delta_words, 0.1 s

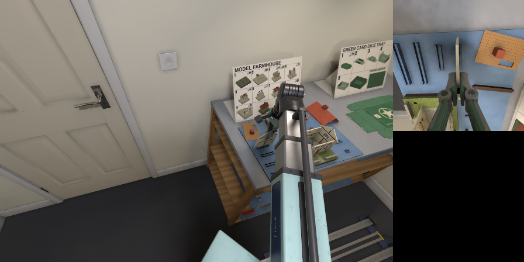R 337 622 498, 0 100 0, -29 0 96, 3. Base. Camera 1590, 0 77 64, 100 0 0

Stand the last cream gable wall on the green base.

R right 15 up 30 near 4 cw 8 close 3 B500500500
